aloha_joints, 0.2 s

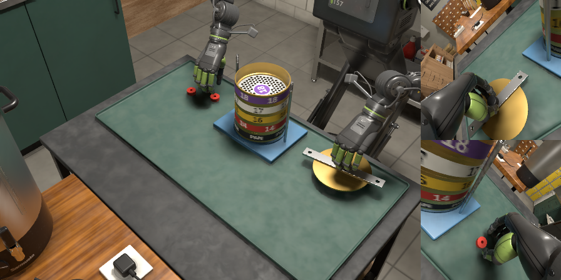R joints 106 51 -124 113 56 -43 63, 504 -192 63, 0 0 -100, 96 29 0, 33, tips 15 23 124, 21 71 125, 4 71 125, -13 71 121, -28 74 109. L joints 49 63 -51 115 50 -70 43, 493 280 71, 0 0 -100, -100 8 0, 18, tips 15 -30 124, 21 -63 126, 4 -63 126, -13 -56 122, -27 -58 109. Torso joints 409. Camera 1241 614 899, -47 -54 -70, -73 68 -3
[0.850, 1.094, -0.891, 2.005, 0.868, -1.220, 0.746, 0.19, 0.015, -0.030, 0.124, 0.021, -0.063, 0.126, 0.004, -0.063, 0.126, -0.013, -0.056, 0.122, -0.027, -0.058, 0.109, 1.850, 0.893, -2.160, 1.964, 0.973, -0.751, 1.099, 0.35, 0.015, 0.023, 0.124, 0.021, 0.071, 0.125, 0.004, 0.071, 0.125, -0.013, 0.071, 0.121, -0.028, 0.074, 0.109, 0.409]

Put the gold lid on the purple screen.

[0.936, 1.081, -0.853, 2.025, 0.942, -1.326, 0.731, 0.03, 0.018, -0.061, 0.111, 0.020, -0.043, 0.118, 0.005, -0.052, 0.121, -0.013, -0.057, 0.122, -0.027, -0.058, 0.109, 1.849, 0.894, -2.160, 1.964, 0.973, -0.750, 1.099, 0.35, 0.015, 0.023, 0.124, 0.021, 0.071, 0.125, 0.004, 0.071, 0.125, -0.013, 0.071, 0.121, -0.028, 0.074, 0.109, 0.409]
